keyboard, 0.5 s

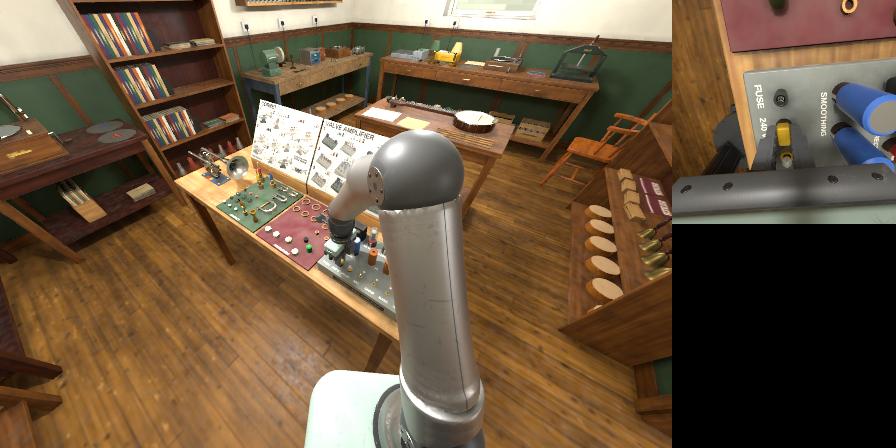R 15 634 446, 0 100 0, 60 0 80, 15. Head 5 46. Camera 718, 0 72 70, 100 0 0

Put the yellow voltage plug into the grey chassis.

> d1 r3 x1
